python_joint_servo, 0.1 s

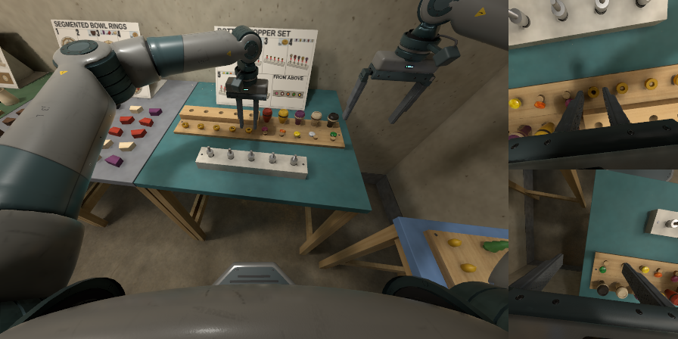R joints 111 57 -97 105 -77 97 -125, 567 -356 149, 0 1 -100, 13 99 1, 128. L joints 95 15 -92 82 -85 90 -121, 656 18 48, -1 0 -100, 14 99 0, 40. Torso joints 580. Base. Camera 130 -2 470, 59 0 -80, 0 -100 0
right.servo_j([1.935, 0.999, -1.688, 1.830, -1.336, 1.694, -2.180])
right.gripper.move(0.128)
left.servo_j([1.666, 0.257, -1.613, 1.427, -1.476, 1.564, -2.108])
left.gripper.move(0.040)
torso.move(0.580)
base.move(0.000, 0.000, 0.000)

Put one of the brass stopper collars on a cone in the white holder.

left.servo_j([1.664, 0.257, -1.616, 1.428, -1.483, 1.560, -2.108])
